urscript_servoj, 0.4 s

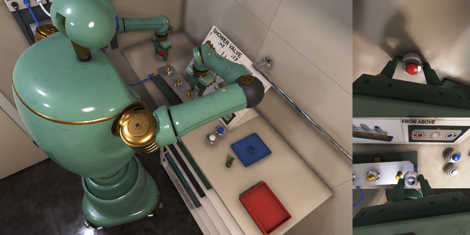R joints 112 28 -116 104 -105 82 -132, 461 -121 950, 0 -1 -100, 0 -100 1, 39. L joints 70 27 -69 55 96 -99 55, 599 265 817, 0 0 -100, 0 -100 0, 64. Torso joints 321. Base. Camera -110 -510 1762, 42 36 -84, 71 -70 6
servoj([1.9530, 0.4951, -2.0209, 1.8228, -1.8413, 1.4340, -2.2961]) # right
rq_move(165) # right
servoj([1.2276, 0.4727, -1.2053, 0.9588, 1.6758, -1.7274, 0.9665]) # left
rq_move(107) # left
set_torso([0.321])
set_base([0.000, 0.000, 0.0000])

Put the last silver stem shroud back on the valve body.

servoj([1.9174, 0.3910, -1.9938, 1.7711, -1.8442, 1.4277, -2.2332]) # right
rq_move(252) # right
set_base([0.000, 0.000, 0.0003])
